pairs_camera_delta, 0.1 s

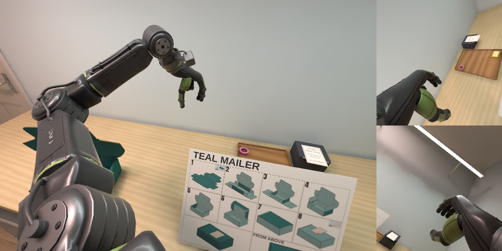R 506 231 49, 14 -17 98, 7 -98 -18, 44, tips 14 17 124, 21 77 125, 4 77 125, -12 77 122, -27 80 109. L 12 -87 582, 0 82 58, -76 38 -53, 66, tips 15 -6 125, 23 -88 126, 7 -87 126, -10 -40 66, -21 -39 59. Base. Head 49 36. Camera 1455, 0 -81 -58

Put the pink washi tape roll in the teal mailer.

R: position x=+0 y=+1 z=-1 rotation rx=+0.0 ry=+0.0 rz=+0.0 grip=+1 thumb thumb_x=+0 thumb_y=+0 thumb_z=+0 index index_x=+0 index_y=+0 index_z=+0 middle middle_x=+0 middle_y=+0 middle_z=+0 little little_x=+0 little_y=-1 little_z=+0 | L: position x=+0 y=+0 z=-1 rotation rx=+0.1 ry=+0.0 rz=-0.1 thumb thumb_x=+0 thumb_y=+0 thumb_z=+0 index index_x=+0 index_y=+0 index_z=+0 middle middle_x=+0 middle_y=+0 middle_z=+0 ring ring_x=+0 ring_y=+0 ring_z=+0 little little_x=+0 little_y=+0 little_z=+0 | base forward=+0 left=+0 turn_left=-6.6
